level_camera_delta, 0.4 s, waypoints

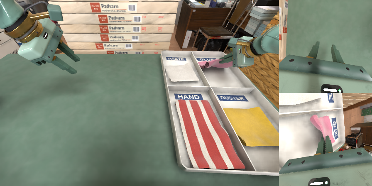R 408 307 492, -11 76 63, 3 -64 77, 4. L -218 215 322, 31 90 29, -1 31 -95, 40. Base. Head 0 48. Camera 1207, 0 74 67, 100 0 0

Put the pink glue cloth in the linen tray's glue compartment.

R500520470501500500499 L500500499499500500500 B500500500 E496500
